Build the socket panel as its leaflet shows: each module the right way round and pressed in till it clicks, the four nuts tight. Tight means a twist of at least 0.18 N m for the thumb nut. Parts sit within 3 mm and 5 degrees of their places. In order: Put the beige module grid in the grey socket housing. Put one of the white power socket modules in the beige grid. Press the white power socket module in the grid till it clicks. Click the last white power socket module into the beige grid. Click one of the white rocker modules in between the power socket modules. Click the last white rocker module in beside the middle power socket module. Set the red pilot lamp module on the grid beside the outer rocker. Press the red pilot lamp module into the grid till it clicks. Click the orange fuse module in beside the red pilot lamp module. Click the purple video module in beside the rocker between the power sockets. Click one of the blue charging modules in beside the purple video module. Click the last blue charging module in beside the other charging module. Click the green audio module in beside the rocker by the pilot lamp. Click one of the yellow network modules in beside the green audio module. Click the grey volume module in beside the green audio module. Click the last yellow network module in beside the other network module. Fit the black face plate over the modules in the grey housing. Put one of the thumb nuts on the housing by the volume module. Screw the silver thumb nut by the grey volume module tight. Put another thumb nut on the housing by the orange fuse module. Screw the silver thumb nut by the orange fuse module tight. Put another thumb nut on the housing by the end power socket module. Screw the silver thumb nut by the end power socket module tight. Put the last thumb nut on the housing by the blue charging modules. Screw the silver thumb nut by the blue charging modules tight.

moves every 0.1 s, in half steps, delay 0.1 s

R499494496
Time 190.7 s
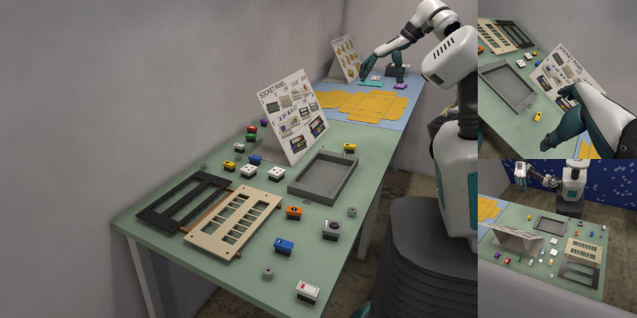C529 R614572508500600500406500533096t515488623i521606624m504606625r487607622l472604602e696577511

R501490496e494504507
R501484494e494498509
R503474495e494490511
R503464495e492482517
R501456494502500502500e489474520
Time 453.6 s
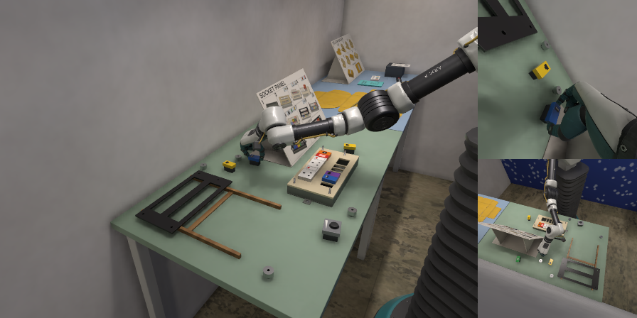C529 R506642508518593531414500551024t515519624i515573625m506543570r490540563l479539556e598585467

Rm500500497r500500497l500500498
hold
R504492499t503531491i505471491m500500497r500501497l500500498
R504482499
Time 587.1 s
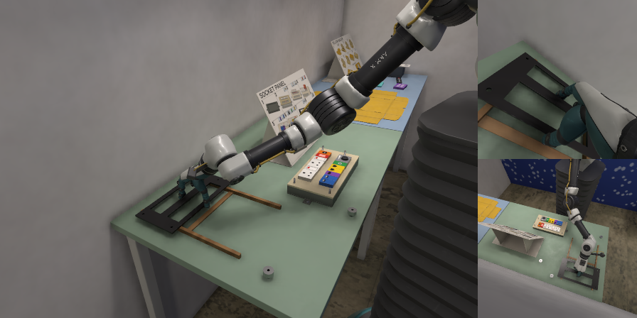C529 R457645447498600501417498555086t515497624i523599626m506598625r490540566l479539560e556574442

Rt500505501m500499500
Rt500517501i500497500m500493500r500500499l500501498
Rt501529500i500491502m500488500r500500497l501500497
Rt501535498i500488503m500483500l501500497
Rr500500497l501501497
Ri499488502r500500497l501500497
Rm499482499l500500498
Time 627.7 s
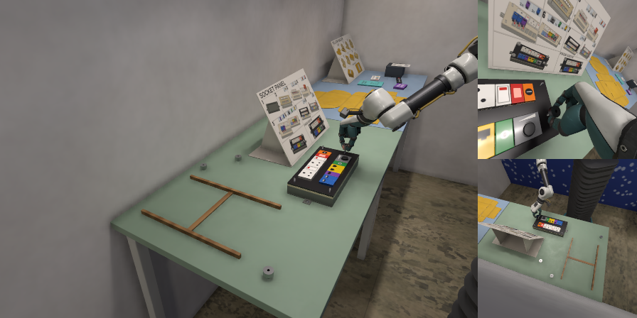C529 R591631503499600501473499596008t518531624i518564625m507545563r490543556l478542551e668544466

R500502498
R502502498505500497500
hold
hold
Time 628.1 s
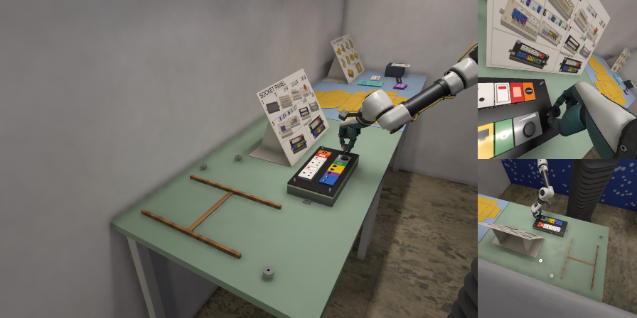C529 R591632503501600503474498597008t518531624i518564625m507545563r490543556l478542551e669547464

hold
R498498498
hold
hold
hold
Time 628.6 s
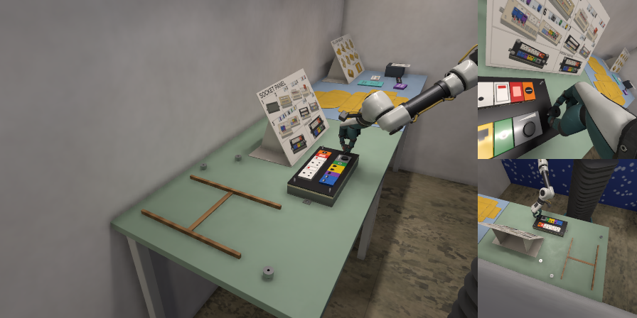C529 R591633503502600503474497597008t518531624i518564625m507545563r490543556l478542551e669549463

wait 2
R500498498
R500498500
R500500500
hold
R500500498
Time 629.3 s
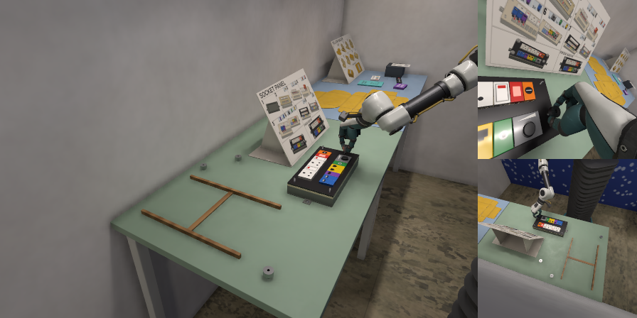C529 R591633503501600503474497597008t518531624i518564625m507545563r490543556l478542551e669549463

hold
R500500498
R498500500
hold
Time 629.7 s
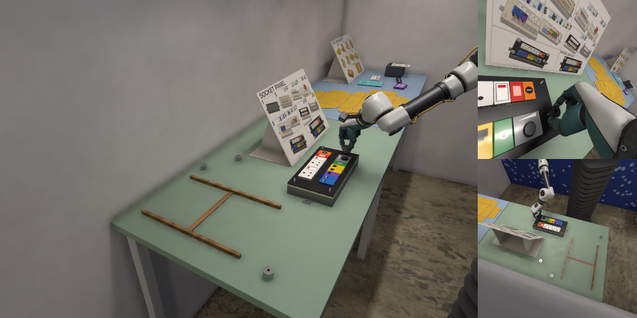C529 R591633503501600503474497597008t518531624i518564625m507545563r490543556l478542551e669550462

R500500500
hold
R500500500
R500500498
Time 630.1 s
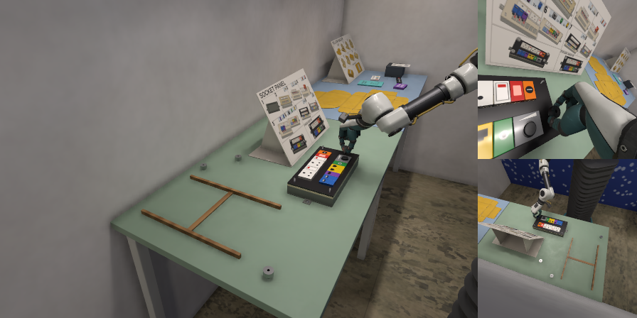C529 R591634503501600503474497597008t518531624i518564625m507545563r490543556l478542551e669551462

R500496498
hold
hold
hold
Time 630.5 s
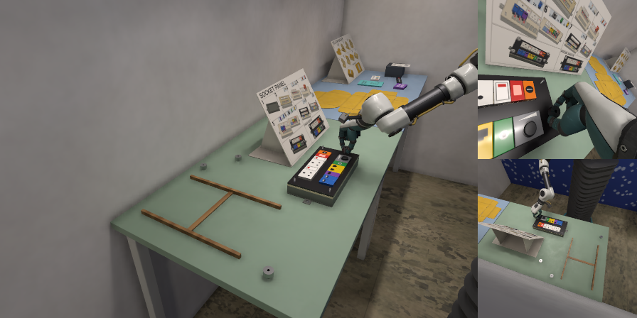C529 R591634503501600503474497597008t518531624i518563625m507545563r490543556l478542551e669551462

hold
hold
Rt501517495i501482494
Rt500503499i500497499
Rt500498500i500502500
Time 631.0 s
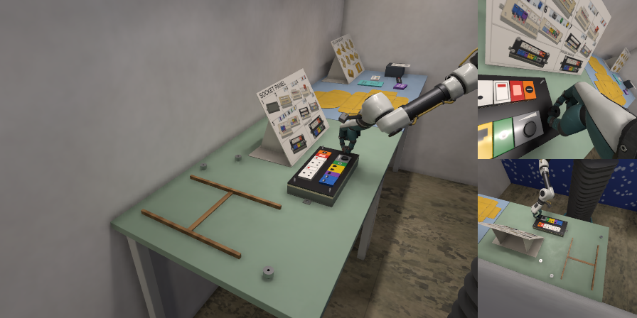C529 R591634503502600503474497597009t518531624i518564625m507545563r490543556l478542551e669551462

Rt500497500i500504500
Rt499493500i500506500m500499502r500499501l500499501
Rt498493500i499507500m500499505r500499502l500500503
Rt497495500i498503500m500500506r500498506l500499504
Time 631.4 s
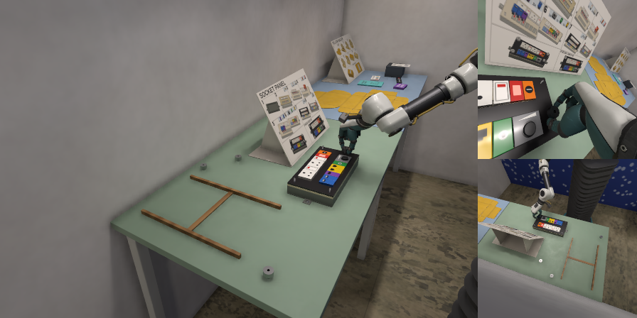C529 R591634503502600503474497597017t518525624i518569625m507545564r490543556l478542552e669551462

Rt498499500m500500506r500499504l501498506
Ri498499500m500500506r500499507
Rt499501500m500499505l500500502
Rr500499503l500500502
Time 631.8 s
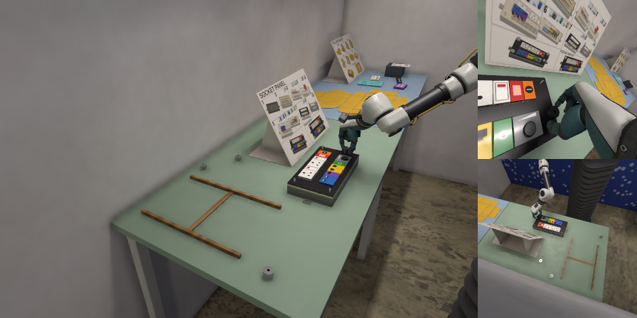C529 R591634503502600503474497597020t516522624i515571625m507544572r490541563l478540558e669551462

R498494500498498502500r500500502
R496492499498496502500
R496492499498496502500
R497492497498496502500l501499501
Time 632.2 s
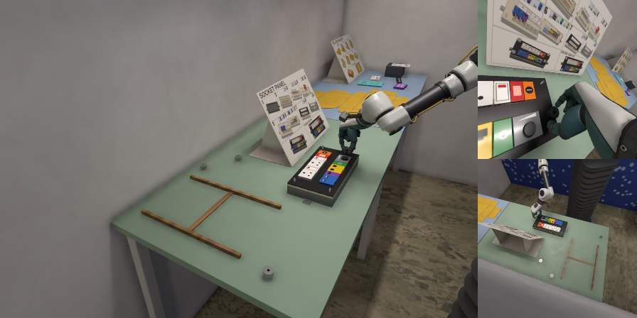C529 R591634504501600502473498596019t515523624i515571625m507543574r490541566l478540559e669549463

R498492498498496502500
R498492498
R498494498498498502500
hold
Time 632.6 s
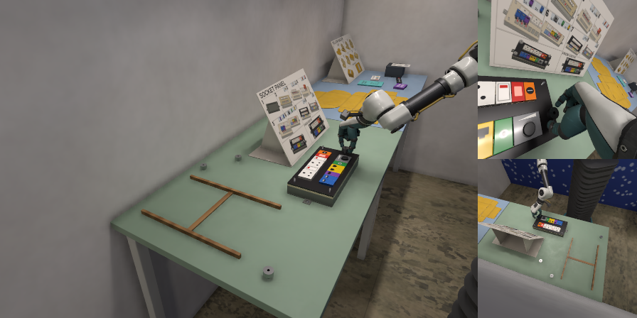C529 R590633504500600501471499596019t515523624i515571625m507543574r490541566l479539560e669546464

R498496498500500500500
hold
hold
hold
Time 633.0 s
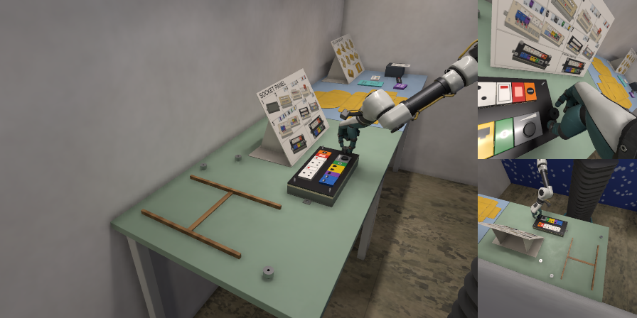C529 R590633503500600500470500596019t515523624i515571625m507543574r490541566l479539560e669546465

R500498498
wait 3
Rt500505500i500495500
hold
Rt500505500i500495500
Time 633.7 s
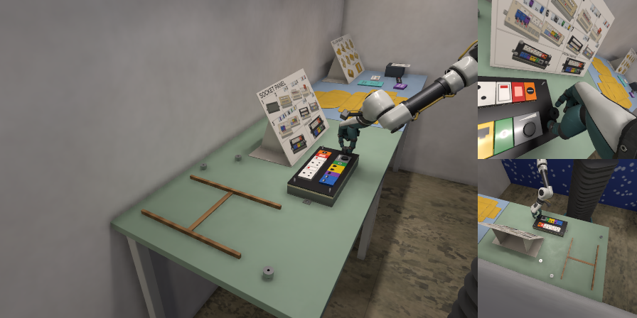C529 R590633503500600500470500596018t515524624i515570625m507543574r490541566l479539560e669546465

Rt500504500i500495500
Rt500499500i500495500
Rt500499500i500494500
Rt500503499i500497499
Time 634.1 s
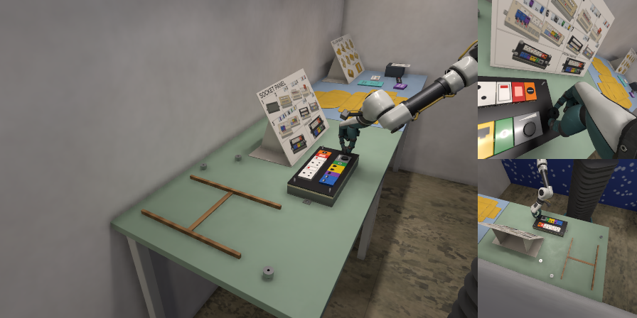C529 R590633503499600500470500596012t515527625i515564626m507544574r490541566l479539560e669546465

R498498498t500508498i501493497m500500499r500500498l500500498
Rt501513497i502490496m500500497r500500497l501500497
Ri502489497
Rm500500497r500500497l501501497
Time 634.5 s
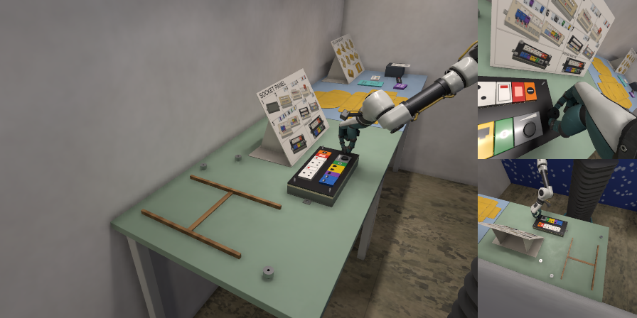C529 R590633503500600500471500596010t515528624i515563625m507544572r490540564l479539558e669547464

Rm500500497r500500497
Rm500500497l500500498
Rm500500497r500500497l500500498
hold
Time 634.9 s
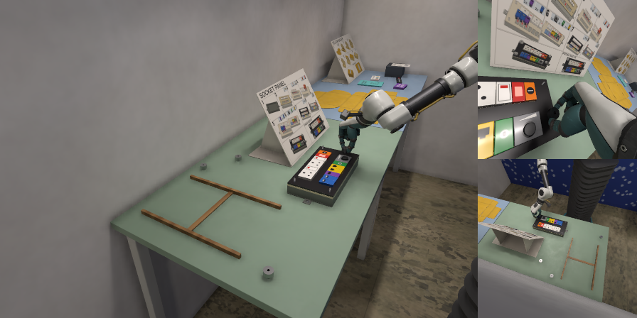C529 R590633503500600500471500596010t515529624i516563625m507544568r490540561l479539555e669547464

Rm500500497r500501497l500501498
hold
Rm500500497r500501498l500501498
hold
Rm500501498r500501498
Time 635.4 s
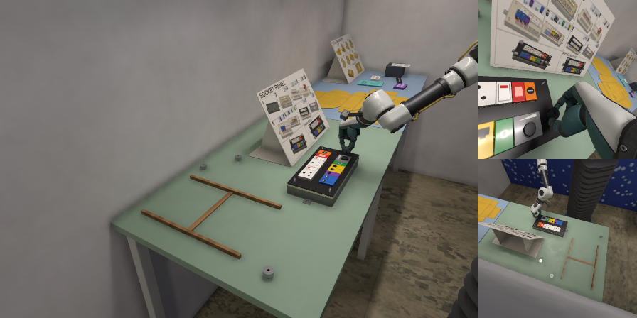C529 R590633503500600500471500596010t515529624i516563625m507544565r490541558l478541552e669547464

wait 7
Rt501506498i501494498m500500501r500500501l500500501
Rt500496500i500504500m500500502r500499502l500500502
Rt498495500i501505500m500500503r500499503l500499502
Rt493497500i506503500m500500503l501499502
R498496498t488502500i512498500r500500502
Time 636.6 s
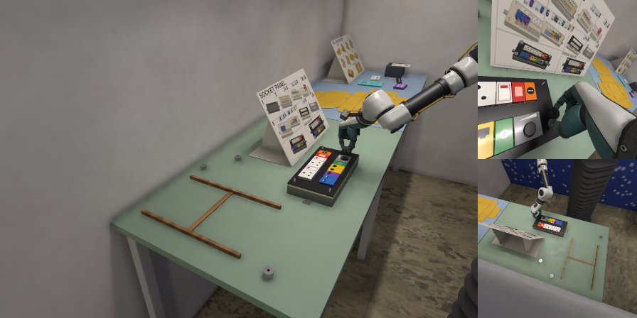C529 R590633503499600500470500596014t515526624i516566625m507545565r490541558l478541553e669547464

Rt486507500i514493500m500500502l501500502
Rt490508500i509492500r500500502
Rt499509500i502491499m500500502
Rt507511499i495489497l500500501
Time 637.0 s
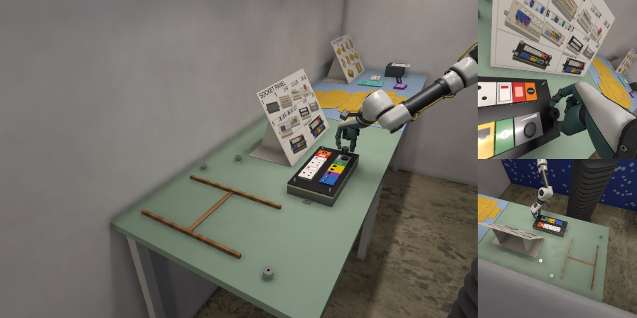C529 R590633503499600500470500596008t500530624i531561626m507545568r490541561l479540555e669547464

Rt511512498i493488496
Rt511507499i494491497
Ri494491497r500500501
Rt511507499i494492497
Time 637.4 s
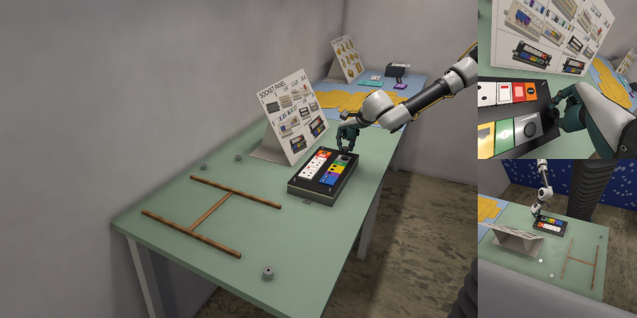C529 R590633503499600500470500596001t503535624i529557625m507545569r490541562l479540556e669547464

Rt511508498i493491496m500500501
Rt512508498
Rt512510497i494490496l500500501
Rt512511497i495489496
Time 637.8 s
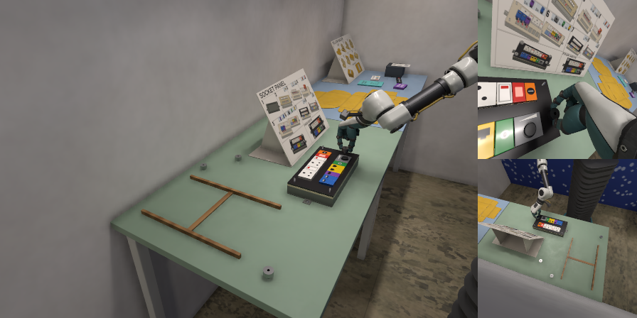C529 R590633503499600500470500596006t506531625i523560626m507545570r490541562l479540556e669547464

Rt511513496i495489496
hold
Rt504500499i497502499
Rt503497499i499504500
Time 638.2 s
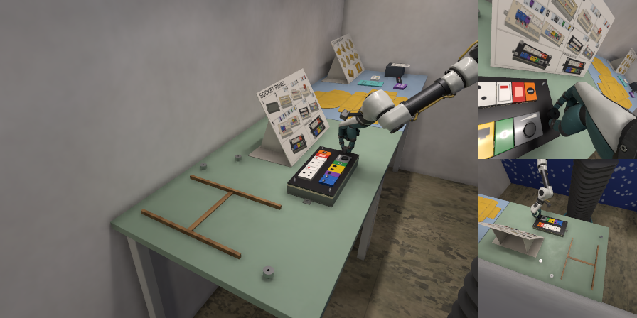C529 R590633503499600500470500596010t514528625i516562626m507545570r490541563l479540557e669547464

Rt501496500i499505500
Rt496497500i504503500
Rt489501500i510500500
Rt484505500i514495500
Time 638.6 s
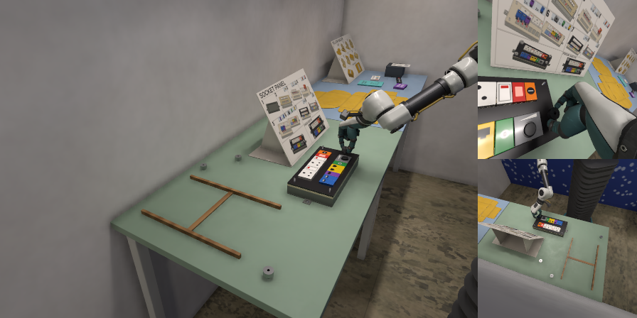C529 R590633503499600500470500596016t515524625i516567626m507545570r490541563l479540557e669547464

Rt486508500i513492500
Rt494509499i505491499
Rt504511499i498489498
Rt510513499i493488497
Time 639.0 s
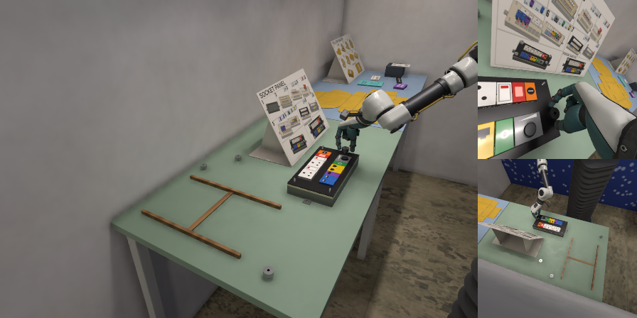C529 R590633503500600500470500596006t499531625i531560625m507545570r490541563l479540557e669547464

Rt511508500
Rt511507500i494491497
Rt511507499i494491496
Rt511507498i493491496
